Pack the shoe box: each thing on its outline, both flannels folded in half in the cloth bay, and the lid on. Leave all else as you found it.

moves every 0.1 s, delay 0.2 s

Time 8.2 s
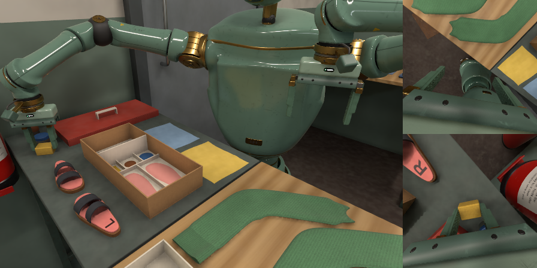C528 R383601410501600498403501476045e417525470 L565563380500600499406500535110e636511364

R500499500500500500492
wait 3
R501495500500501500500
R501488500500502500500
R502477500500504500500
R504468499500506500500
R510461497500507500500
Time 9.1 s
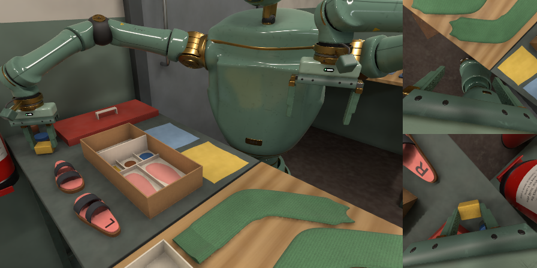C528 R383598409501600498402501478045e417523471 L565563380500600499406500535110e636511364

R515459495501509500500
R521467493502512502500e505484501
R525478490502515505500
R530488486502516506500
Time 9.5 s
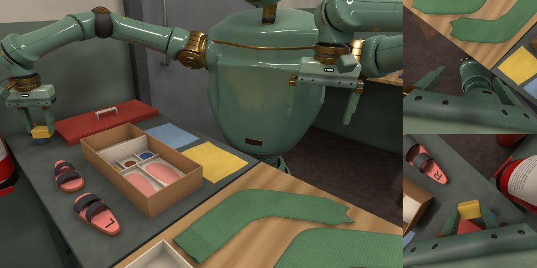C528 R389581407499600499400499493045e419516472 L566563380500600499406500535110e636511364

R534492483502516506500
R537495482503516506500
R537497482503517506500
R538497483502517506500
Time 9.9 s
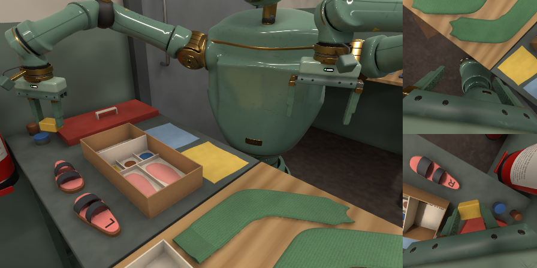C528 R403577400490599504402489516045e423507467 L565563380500600499406500535110e636511364

R539497484502516506500e515482475
R540498485502516506500e512490475
R539499484502516505500e512494472
R539498483502516505500e514495470
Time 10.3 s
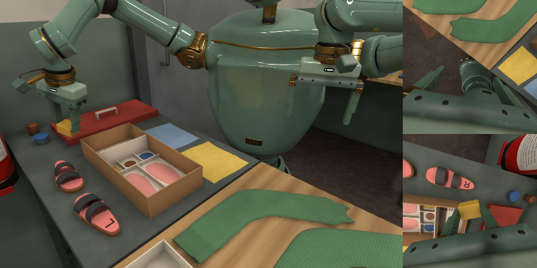C528 R417577394483598510409480536045e430499455 L566563380500600499406500535110e636511364

R538497482502517506500e515497469
R536499485502517506500e515499470
R532503488502515505500e512504472
R525512491501510504500e505511478
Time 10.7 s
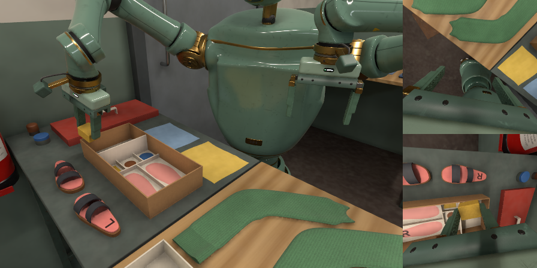C528 R433576387477596518422471556045e436498442 L566563380500600499406500535110e636511364

R518520494500506502500e498517484
R509522498e493520490
R503520500e490520496
R500515501e491517498
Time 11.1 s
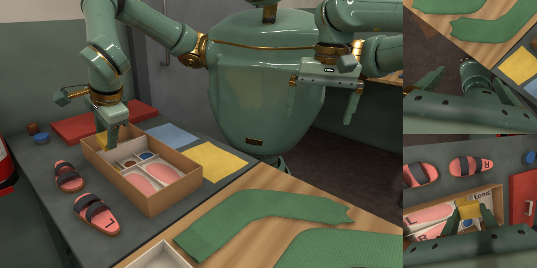C528 R443583383475594523432466565045e437504434 L565563380500600499406500535110e636511364

R499509501e493513499
R500504501
hold
hold
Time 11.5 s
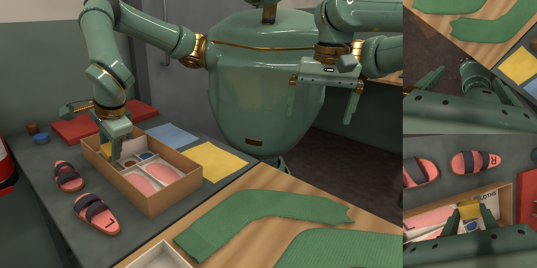C528 R442588383476594522432467565045e434509434 L565563380500600499406500535110e636511364

hold
R500501500
R500504500e497507499
R500508500e495511499
R500512500e495513498
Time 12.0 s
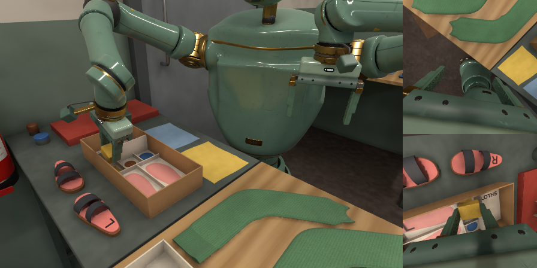C528 R443589383476594522432467565045e433510434 L566563380500600499406500535110e636512364

R500513501e496511498
R500514501e498509497
R501511501e499507496
R501509501
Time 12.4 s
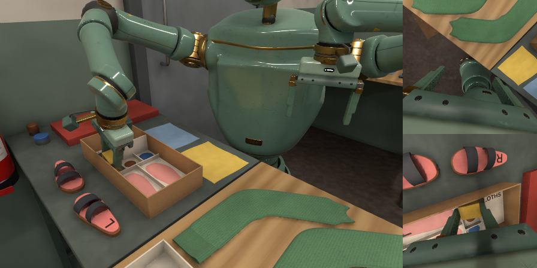C528 R442594383476594522432467565045e432515433 L565563380500600499406500535110e636511364

R500505501
R499504501
hold
hold
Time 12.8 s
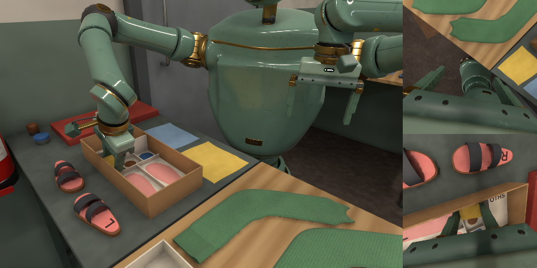C528 R442598383476594522432467565045e431516432 L565563380500600499406500535110e636511364

R501499501
hold
R500499501500500500515
R500499500500500500505
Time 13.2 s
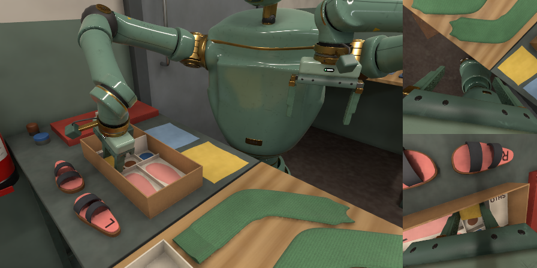C528 R443598383476594522432467565045e431516432 L566563380500600499406500535110e636511364

hold
R501500500
hold
hold
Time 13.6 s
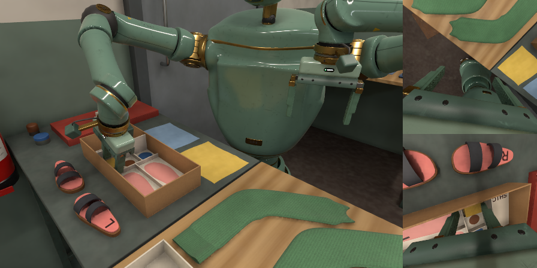C528 R443598383476594522432467565050e431516432 L565563380500600499406500535110e636511364

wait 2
R502495499
R503489497
R504480495e504492499
R504472494e501496501
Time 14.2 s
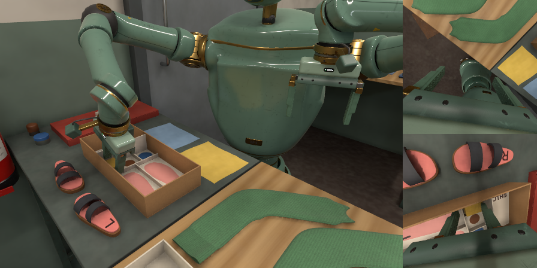C528 R443595382476594522432467565050e432515432 L565563380500600499406500535110e636511364

R496465497499500499500e497492510
R485464503498500498500e493490519
R474472512497500497500
R467486519497500496512
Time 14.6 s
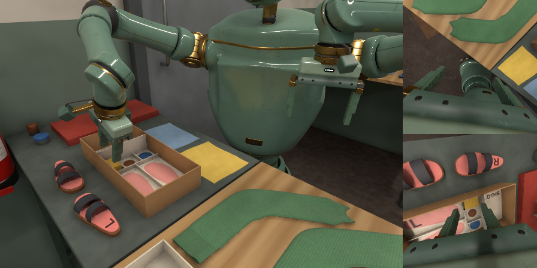C528 R441582381477595521431469566050e431512436 L565563379500600499406500535110e636511364

R463495522496500496500
R462500525496500497500e480515539
R462502526497500497500e482518539
R461503525497501497500e486517537
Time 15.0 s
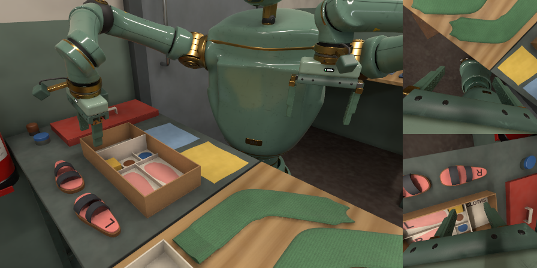C528 R424579391483597514429478567062e423515452 L566563380500600499406500535110e636512364

R462502524497501497500e489517534
R463501524497500497500
R463500525497500497500
R463500525497500497500
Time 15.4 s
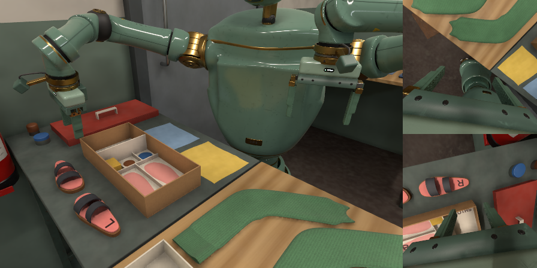C528 R410580400488599510429484568062e418522466 L565563380500600499406500535110e636511364

R463501524497500497500
R463501523497500497500
R463502524496500497500
R462501524496500497500
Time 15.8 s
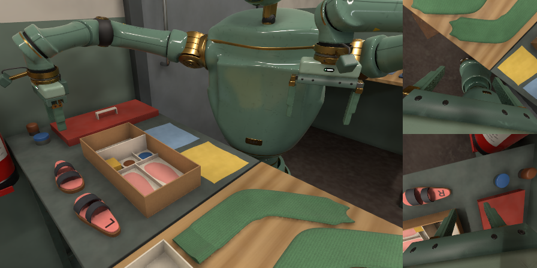C528 R394581410493600506428491569062e416527477 L565563380500600499406500535110e636511364

R461502524497500497500
R461505523497500498500e498509505
R467515520497500498500
R475526515
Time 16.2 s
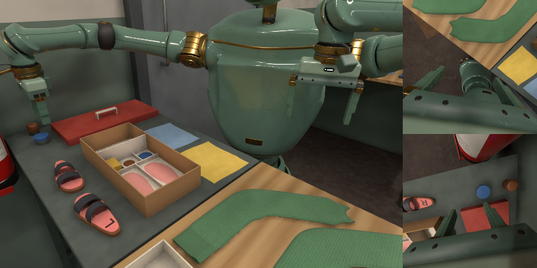C528 R376583421499600500428499569062e416531481 L566563380500600499406500535110e636512364

R486531508499500500500
R496531502
R501527500
R501521501
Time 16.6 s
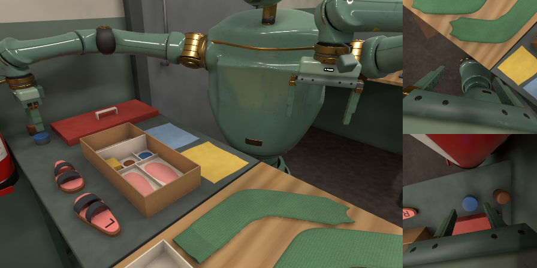C528 R371594424500600498428501569062e416535481 L565563380500600499406500535110e636512364

R501514501
R500508501
hold
R500500500
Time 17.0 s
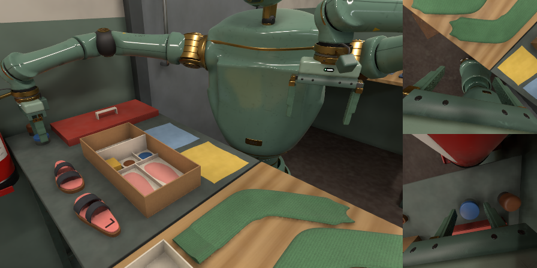C528 R371601425500600498428501569062e416536481 L565563380500600499406500535110e636512364

hold
hold
R501499500500500500474
hold
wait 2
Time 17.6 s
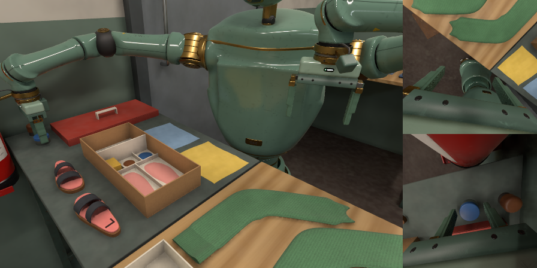C528 R371601424499600498428501569043e416536481 L565563380500600499406500535110e636512364

hold
R500499501500500500492
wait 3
R501495499
R501489499501500501500
R502478499
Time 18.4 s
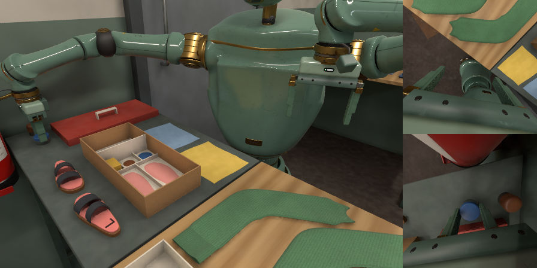C528 R371600424500600498428501569043e416536481 L565563380500600499406500535110e636512364

R504469500502500502500
R509463499503500503500
R515462498504501503500
R525468495504501503500
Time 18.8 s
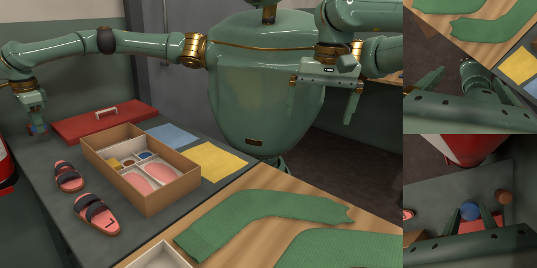C528 R374587424495600501428496569043e416533482 L565563380500600499406500535110e636512364

R535476493505500503500e500497504
R541487491505500503500e500500502
R544494490504500503500
R544498489503500503500
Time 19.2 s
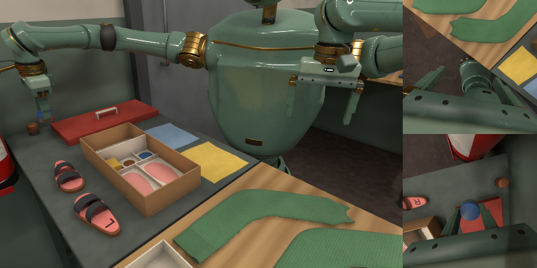C528 R386578421491599507429488569043e416532484 L565563380500600499406500535110e636511364

R544498489503500502500
R545498489504500502500
R545498489504500502500
R545498488503500502500e501486482
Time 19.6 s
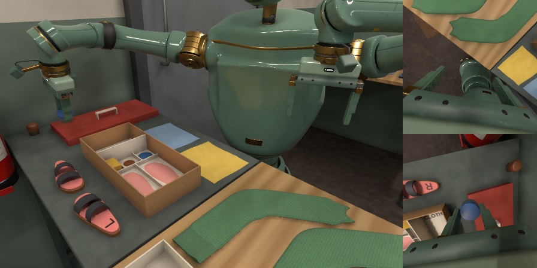C528 R404578416486598511430482569043e417529482 L565563380500600499406500535110e636511364

R545497487503500502500e502484478
R545498488503500502500e504481474
R546499489503500502500e506479472
R546500490503501502500e508479470
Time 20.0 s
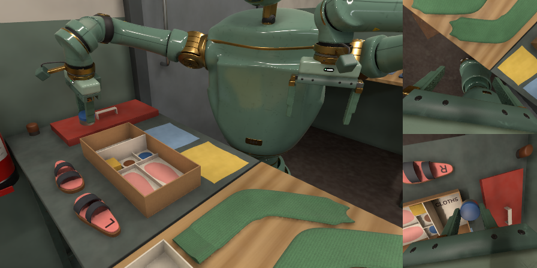C528 R425577411481597516431475568043e418521473 L565563380500600499406500535110e636511364

R546500490504501502500e510479466
R546500490504500502500e513478464
R546499490503500502500e516479463
R544500490503500502500e519481462
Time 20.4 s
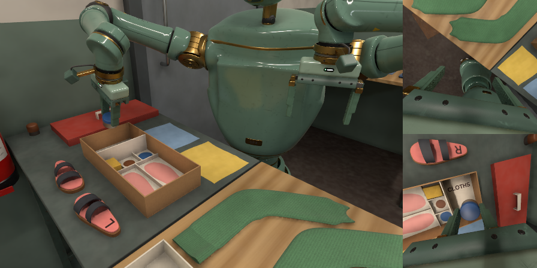C528 R441576407477595521432469567043e422512459 L565563380500600499406500535110e636511364

R540504490503500502500e519486463
R531513492502500502500
R522522495
R512524498501500499500
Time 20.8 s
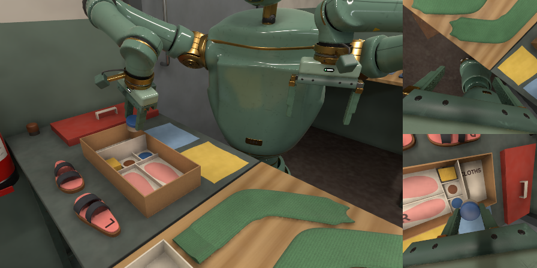C528 R457578402473593524434463565043e430506444 L566563380500600499406500535110e636511364

R505521500
R502514501
R501508501
Re497506500
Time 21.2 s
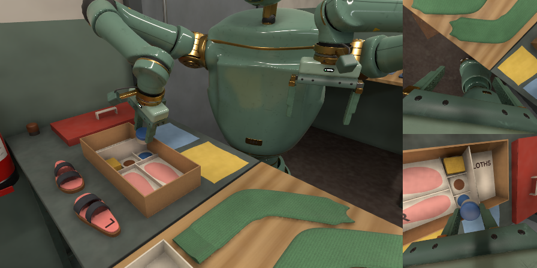C528 R460587402473593525433463565043e430510439 L565563380500600499406500535110e636511364

R500501501
R500500501
hold
hold
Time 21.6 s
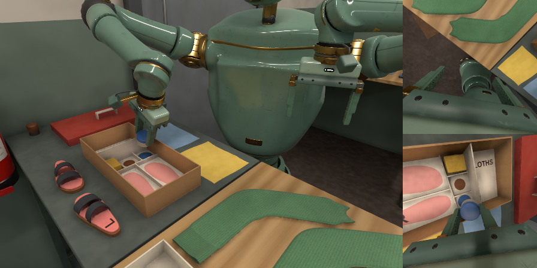C528 R460588402474593525433463565043e430511439 L566563380500600499406500535110e636511364

R500502501
R500504501
R501508501
R501511501
R501513500
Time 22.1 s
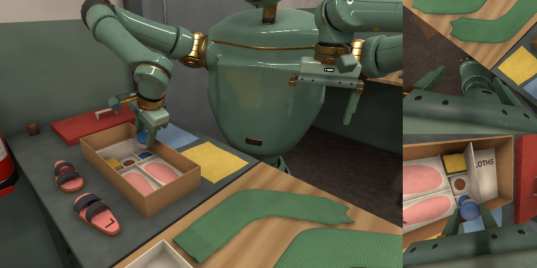C528 R460591402474593525433463565043e429512438 L566563380500600499406500535110e636511364

R501514500
R501512500
R500509500
R500505501
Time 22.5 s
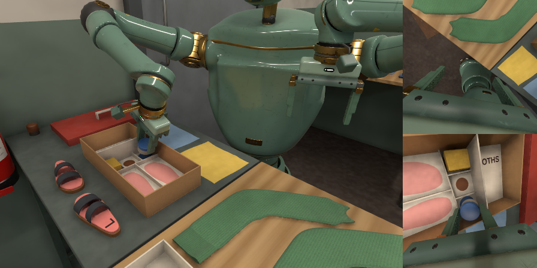C528 R460596402473593525433463565043e429515436 L565563380500600499406500535110e636511364

R500503501
hold
hold
hold
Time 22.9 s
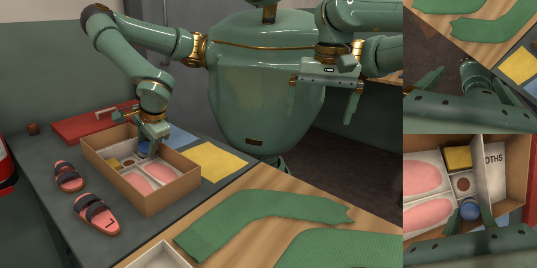C528 R460598402474593525433463565043e429516436 L565563380500600499406500535110e636511364

R500499500500500500514
R500499500500500500505
hold
hold
hold
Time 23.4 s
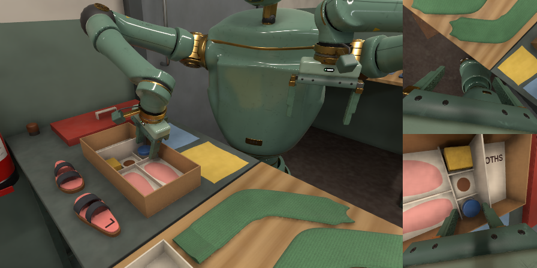C528 R460598402474593525433463565048e429516436 L566563380500600499406500535110e636511364

hold
R502495499e500500500
R503489498
R504479495
R503470493500499500500
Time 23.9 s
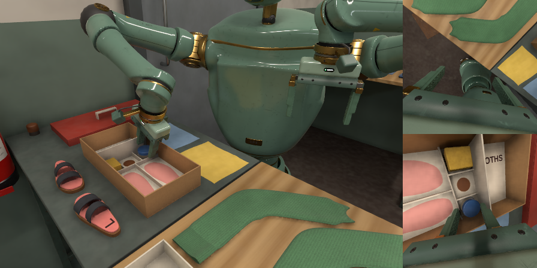C528 R461596402474593525433463565048e429516436 L565563380500600499406500535110e636512364

R495466495503494499500e503483508
R484466499506488497500e497490514
R475471503508485495500e492497518
R470477507508484495504
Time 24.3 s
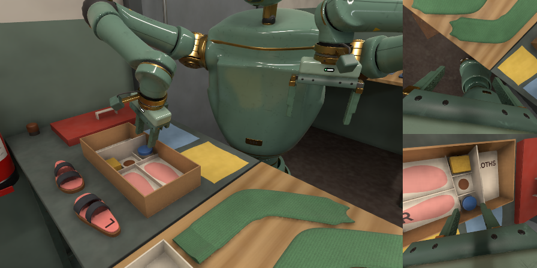C528 R459582399473593526427463557048e431509439 L566563380500600499406500535110e636511364

R466487511508484496500
R463495513508484496500
R461500515508483496500e485516523
R459501516508483496500e485520523
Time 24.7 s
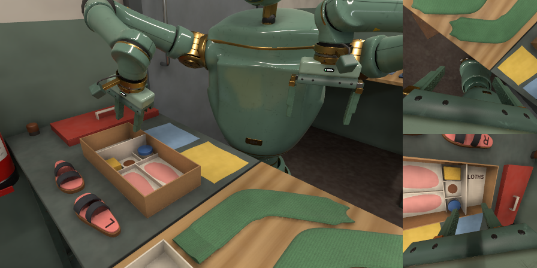C528 R447576403473592530415463538052e426510448 L566563380500600499406500535110e636511364

R459501516508484496500
R460500516508484496500
R460499516508484496500e494505522
R460499515508484496500e496503518
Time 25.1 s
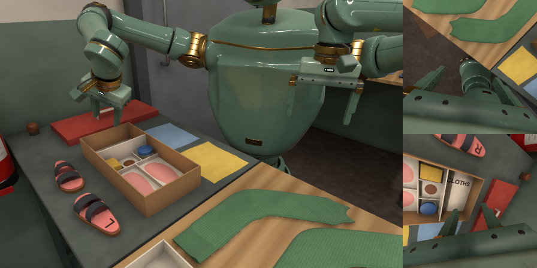C528 R428576410472590534406467509052e420517458 L565563380500600499406500535110e636512364

R459500515508483496500e496505518
R458500515508483496500e496507517
R458501515508484496500
R458501515508484496500
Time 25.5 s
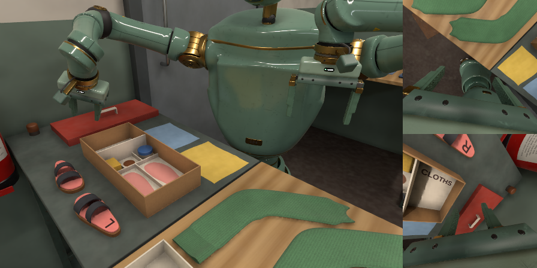C528 R411576416470588537405474483052e419519466 L566563380500600499406500535110e636512364

R458501515508483496500
R458500515508483496500
R459500514507484496500
R459500515507484496500e496516510
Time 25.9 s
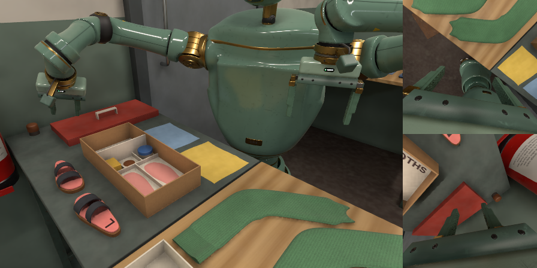C528 R396576421467586539409483461052e417525472 L565563380500600499406500535110e636512364

R458501515508483496500e497516508
R458504515508483496500e498512505 Le500501499
R461509515507485497500e499508505
R465514517506487498500
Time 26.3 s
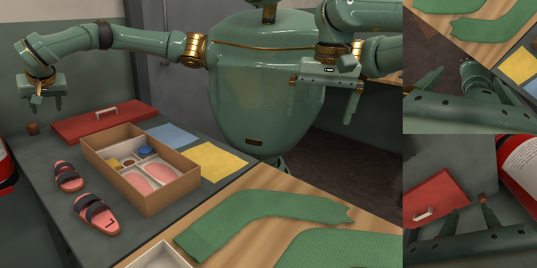C528 R378577427464584540420495440052e416531474 L565563380500600499406500535110e636512364

R469524518503492499500
R472531518
R476533517500499501500e499505503
R481530516e500503502
